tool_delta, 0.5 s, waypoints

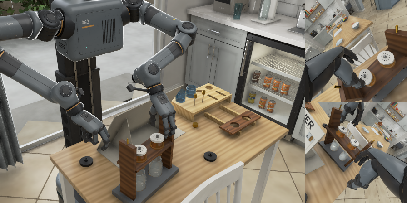R -189 712 898, 1 100 0, 91 0 -41, 65, tips 17 6 124, 27 87 125, 6 87 125, -13 40 66. L 52 679 949, -1 100 0, -63 0 78, 70, tips 16 -3 124, 27 -90 125, 6 -89 125, -13 -40 66. Base. Camera 937, 2 51 86, 100 -3 0

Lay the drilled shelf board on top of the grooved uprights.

R500501500500500500499t500501500i500499500m500499500r500501499 L453420506500499487501t500501500i500500500m500499500r500500500 B500500500
